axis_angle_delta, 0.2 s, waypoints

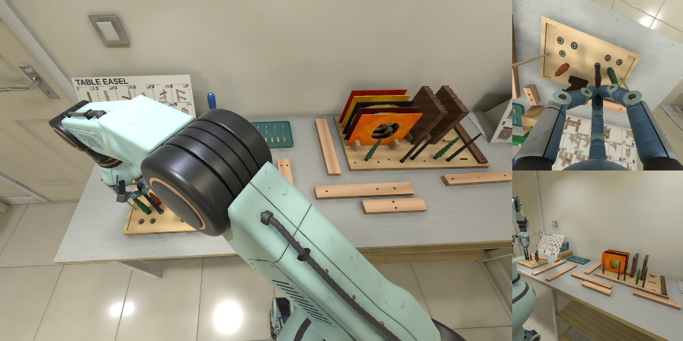R 321 554 185, -1 0 -100, 9 100 0, 1, tips 0 -8 146, 8 4 146, -7 4 146. Base. Camera 40 213 742, 54 3 -84, 5 -100 0

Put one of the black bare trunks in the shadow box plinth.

position: 0.1 0.0 -0.2; gripper: 0.5; thumb: 0.0 1.4 -0.8; index: -1.9 -1.0 -1.3; middle: 1.8 -1.1 -1.3
base: 0.0 0.0 0.0
